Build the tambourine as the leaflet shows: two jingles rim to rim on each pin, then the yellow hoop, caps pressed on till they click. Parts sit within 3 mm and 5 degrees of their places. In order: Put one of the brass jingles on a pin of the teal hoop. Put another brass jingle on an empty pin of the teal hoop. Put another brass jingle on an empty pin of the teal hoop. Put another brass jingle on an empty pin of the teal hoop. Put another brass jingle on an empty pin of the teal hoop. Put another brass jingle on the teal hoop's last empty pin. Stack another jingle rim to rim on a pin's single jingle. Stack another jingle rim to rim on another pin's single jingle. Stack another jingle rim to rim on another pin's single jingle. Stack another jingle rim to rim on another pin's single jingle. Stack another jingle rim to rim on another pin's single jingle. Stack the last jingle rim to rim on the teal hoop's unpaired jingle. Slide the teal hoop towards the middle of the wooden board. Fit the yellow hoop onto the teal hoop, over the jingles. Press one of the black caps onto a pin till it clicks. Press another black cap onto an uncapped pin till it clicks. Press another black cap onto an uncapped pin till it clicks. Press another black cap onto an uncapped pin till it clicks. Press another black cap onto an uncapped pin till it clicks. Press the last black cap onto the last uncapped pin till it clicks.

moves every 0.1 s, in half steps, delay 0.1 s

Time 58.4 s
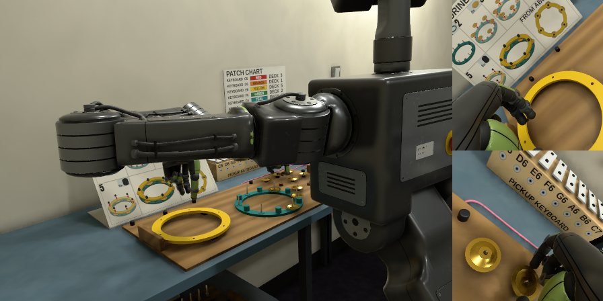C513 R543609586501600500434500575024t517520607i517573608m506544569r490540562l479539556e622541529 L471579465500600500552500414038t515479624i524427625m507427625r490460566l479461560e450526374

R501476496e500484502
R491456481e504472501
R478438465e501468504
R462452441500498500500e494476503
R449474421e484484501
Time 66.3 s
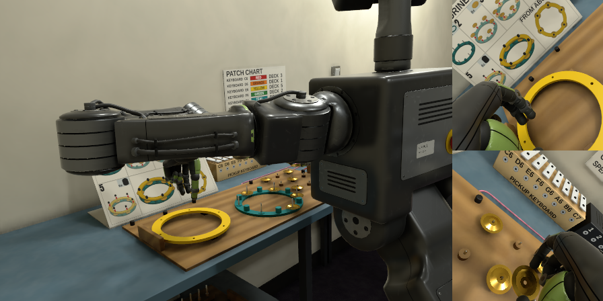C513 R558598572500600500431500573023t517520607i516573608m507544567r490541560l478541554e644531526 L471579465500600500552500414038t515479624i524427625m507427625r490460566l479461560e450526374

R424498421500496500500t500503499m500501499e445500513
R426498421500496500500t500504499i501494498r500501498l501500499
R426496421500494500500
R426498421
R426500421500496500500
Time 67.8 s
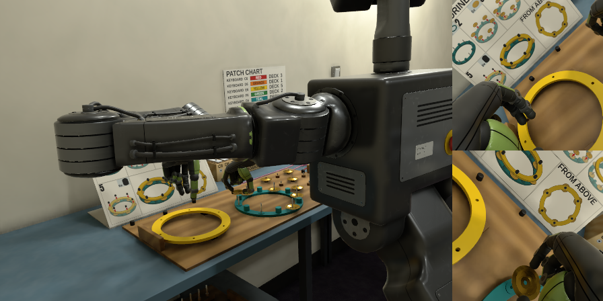C513 R502600514500600500424500565024t516520607i517573608m506545567r490541559l478541554e592536524 L471579464501600500552500414038t515479624i524427625m507427625r490460566l479461560e450526374

hold
hold
hold
R502502502
R504506501
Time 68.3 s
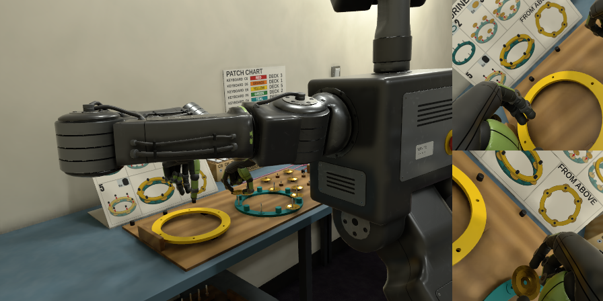C513 R502600514500600500424500565024t516520607i517573608m506545567r490541559l478541554e593536524 L471579465500600500552500414038t515479624i524427625m507427625r490460566l479461560e450526374

R504508501
R502510500
R502512500
R502516500
R502520500
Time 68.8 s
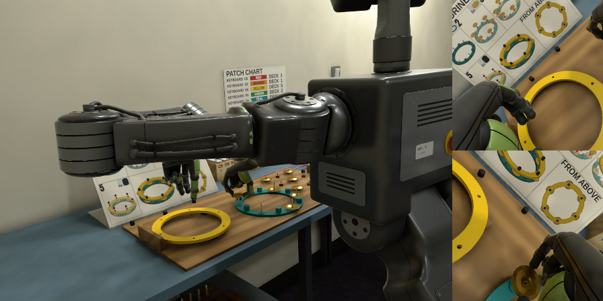C513 R503603514500600500424500565024t516520607i517573608m506545567r490541559l478541554e593538524 L471579465501600500552500414038t515479624i524427625m507427625r490460566l479461560e450526374

R502522500
R502520500
R504518497
R504510497
hold
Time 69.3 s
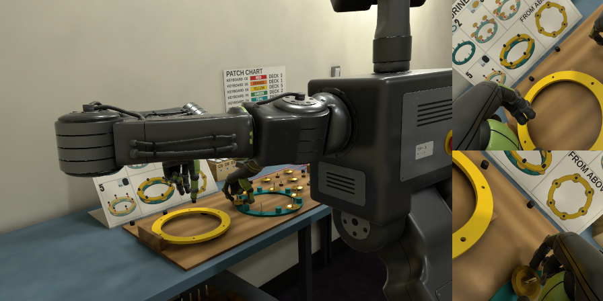C513 R503609514500600500424500565024t516520607i517573608m506545567r490541559l478541554e592542523 L471579465501600500552500414038t515479624i524427625m507427625r490460566l479461560e450526374

hold
R502496500t500502500i500497499
R502494500t500501500i500499500
R502486500t500499500i500501500
R504474501t499497500i500504500e503478504
R518454509500502500500t499495500i500505500
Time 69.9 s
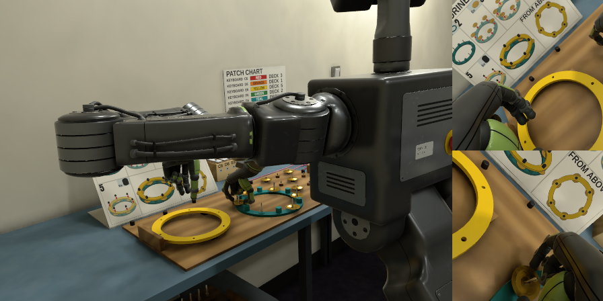C513 R503608514500600500424500565024t516520607i517573608m506545567r490541559l478541554e592541523 L471579465501600500552500414038t515479624i524427625m507427625r490460566l479461560e450526374

R534442521t500497500m500500501r500500501l500500501
R557454537500504500500m500499504r500500502l500500502
R575474551500504500500m500499505r500501503
R586490555500504500500i499500499m500499505r500501503e586488518
R586496557500504500500r500500502l500500502e589486514
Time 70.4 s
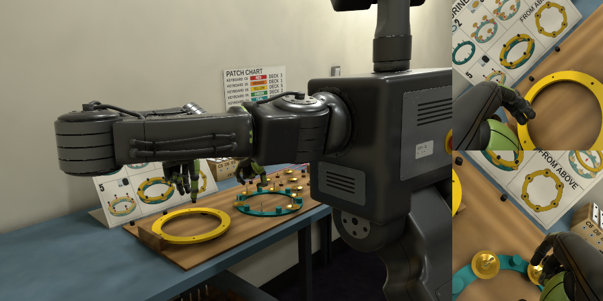C513 R516598523500600500426500567030t516516607i517578608m506543571r490542562l478541555e604534528 L471579465501600500552500414038t515479624i524427625m507427625r490460566l479461560e450526374

R584498557m500500502r500500502e588488508
R586500557498504500500e589496502
R586498555r500500502l500500501e585492496
R586498557500504500500m500500501r500499501
R586498557500504500500
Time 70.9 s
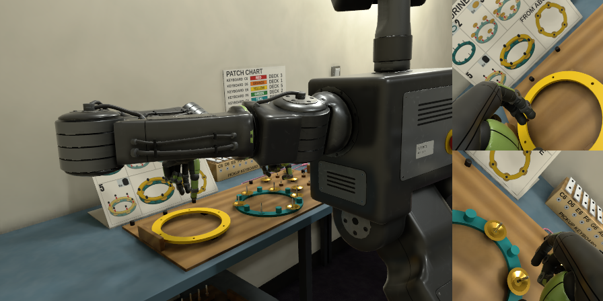C513 R538597539499600500428500569030t516516607i516578607m506543574r490542565l478541557e629532529 L471579465501600500552500414038t515479624i524427625m507427625r490460566l479461560e450526374

R584500555500504498500r500499501l501499501
R584500557500504498500
R584498557500504500500r500499501
R586498557500504500500l500499501e565490477
R584500553500504500500
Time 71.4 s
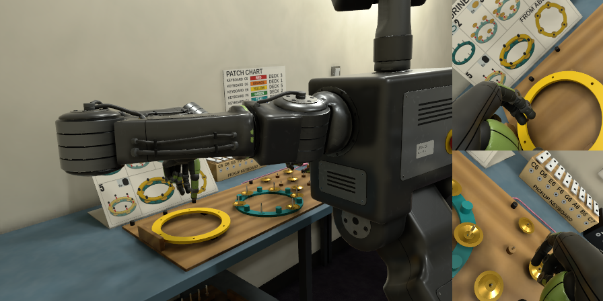C513 R561598554500600500430500572029t516516607i516578607m506543574r490540566l479540559e650531524 L471579465501600500552500414038t515479624i524427625m507427625r490460566l479461560e450526374

R582506554500504500500
R577520550500504500500
R557542537500504500500l501500500
R534560521
R513548508
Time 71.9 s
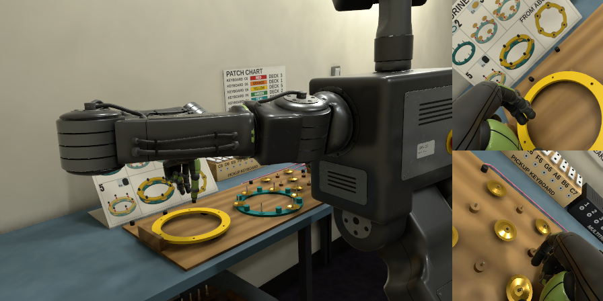C513 R580604567500600500433500574029t516516607i516578607m506543574r490540566l479539559e662532519 L471579465500600500552500414038t515479624i524427625m507427625r490460566l479461560e450526374

R502522502
R500504498
hold
hold
hold
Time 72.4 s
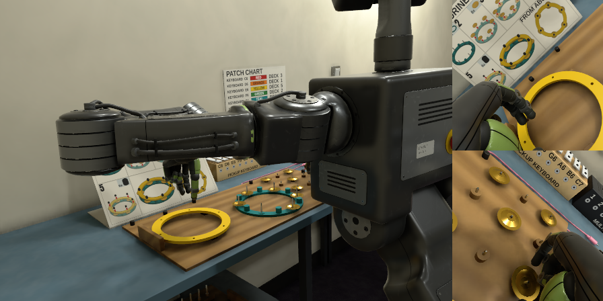C513 R580610568500600500433500574029t516516607i516578607m506543574r490540566l479539559e661534519 L471579465500600500552500414038t515479624i524427625m507427625r490460566l479461560e450526374

R500498498t501505499i501495500
hold
hold
Rt500500501i500495500
R502498498t499500500i500498500m500500499
R502498498500502500500t499503499i500497499m500500497r500500498l500500498
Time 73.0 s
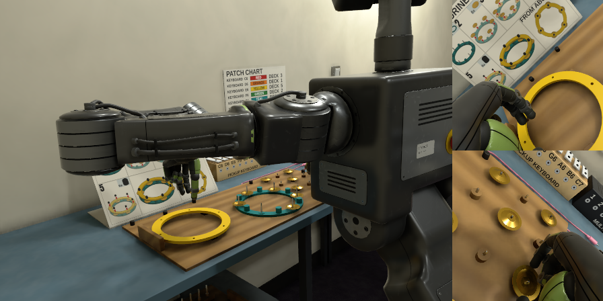C513 R580610568500600500433500574024t517520606i517573607m506543574r490540566l479539559e661534519 L471579465500600500552500414038t515479624i524427625m507427625r490460566l479461560e450526374

Rt500504499r500500497
Rt501505499i501496499m500500497l500500497
Rm500500497r500500497
R500494498m500500497r500500497l500501498
R500490498t500504499m500500497
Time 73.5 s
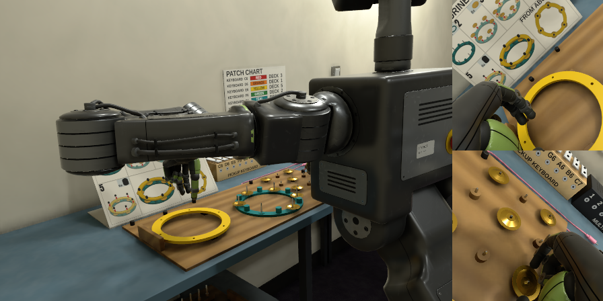C513 R580609568500600500434500575023t517520606i517573607m506543570r490540563l479539556e661534519 L471579465500600500552500414038t515479624i524427625m507427625r490460566l479461560e450526374

R500486498
R499478496r500501499l500500499
R489456484e502482500
R474438468500504500500e498476502
R453450445500506500500e485484508
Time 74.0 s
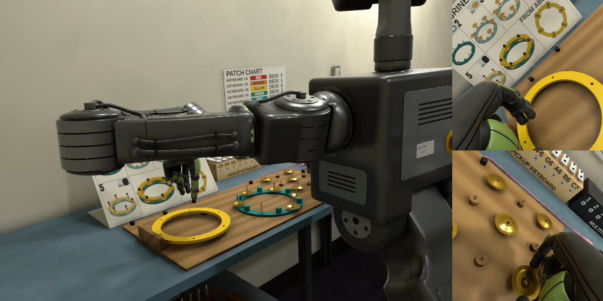C513 R579604566500600500434500575023t517520607i517573608m506543568r490541560l478540555e662532518 L471579465500600500552500414038t515479624i524427625m507427625r490460566l479461560e450526374

R437476425500506500500e468496517
R430490416502504500500
R430496418502506500500
R430498416500506500500
R430498416498506500500e428504528
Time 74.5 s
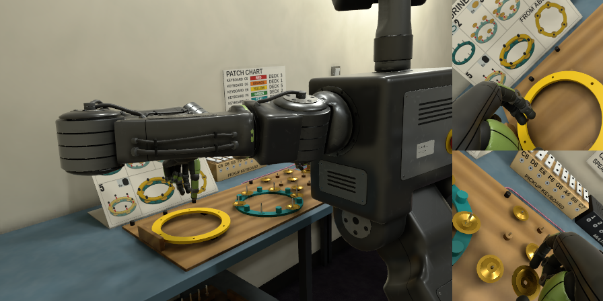C513 R563597548500600501438499578023t517520607i517573608m506543568r490541560l478540554e653531523 L471579465500600500552500414038t515479624i524427625m507427625r490460566l479461560e450526374

R432498416e417502526
R432498416500504500500
R432498416500506500500
R430496416500506500500
R430498416500506500500e387512502
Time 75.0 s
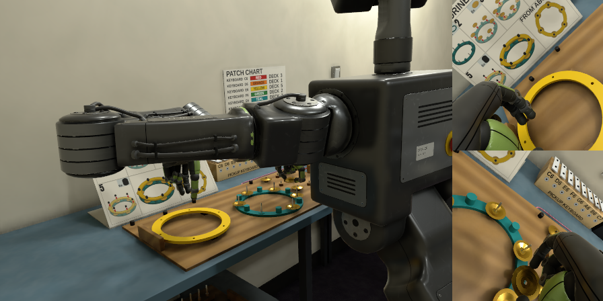C513 R544597525500600500442500581023t517520607i517573608m506543568r490541560l478540554e631534529 L471579465500600500552500414038t515479624i524427625m507427625r490460566l479461560e450527374

R432498418500506500500e386506494
R432498418500504500500
R434502418500504500500
R442506428500504502500
R456514444500504500500e427518473
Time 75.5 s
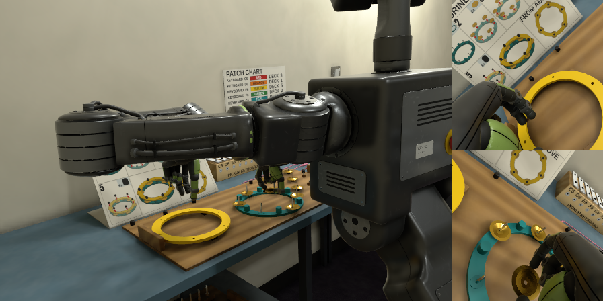C513 R525598503500600500446500584023t517520607i517573608m506543568r490541560l478540554e600537527 L471579465501600500552500414038t515479624i524427625m507427625r490460566l479461560e450526374

R479512469e459510482
Re487504494
R502498500500500502500
hold
R502498500
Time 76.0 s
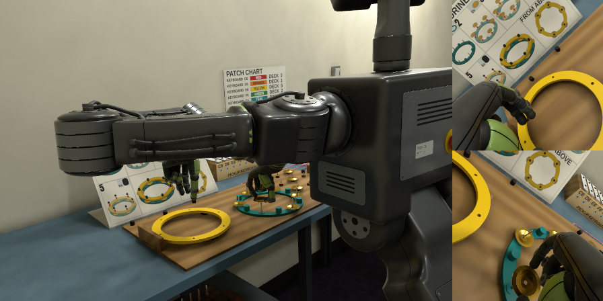C513 R519600496500600500448500585023t517520607i517573608m506543568r490541560l478540554e591540523 L471579465501600500552500414038t515479624i524427625m507427625r490460566l479461560e450526375

R502502500
R502506502
R504510501
R504510499
R502512500
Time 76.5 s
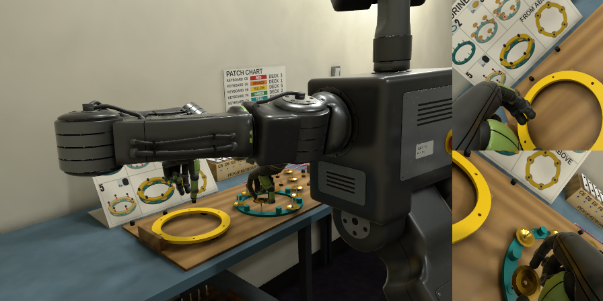C513 R519602496500600500447500585023t517520607i517573608m506543568r490541560l478540554e591541523 L471579464501600500552500414038t515479624i524427625m507427625r490460566l479461560e450526374

R502516500
R502520500
R502522498
R504522497
R504518499e498504498
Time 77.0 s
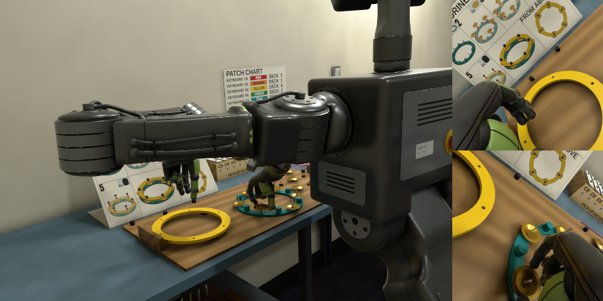C513 R519607496500600500447500585023t517520607i517573608m506543568r490541560l478540554e591544522 L471579465501600500552500414038t515479624i524427625m507427625r490460566l479461560e450526374

R502510500
hold
hold
hold
R502496500t500502499i500498499
R502494500t501500500i500499500
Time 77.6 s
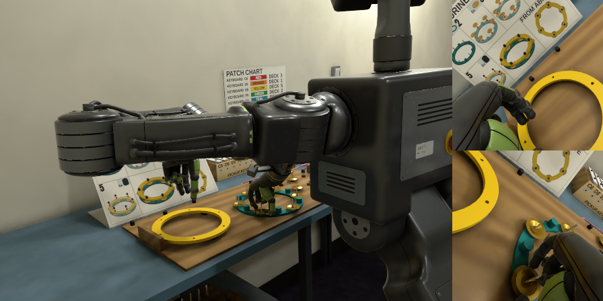C513 R519610496500600500447500585023t517520607i517573608m506543568r490541560l478540554e590545522 L471579464501600500552500414038t515479624i524427625m507427625r490460566l479461560e450526374

R502486500t500498500i500502500
R504474501t498496501i500504500
R514454514500498500500
R526440532500496500500t499497500i499503500m500500502r500500501l500500501
R541452554500494500500m500500504r500500502l500500502
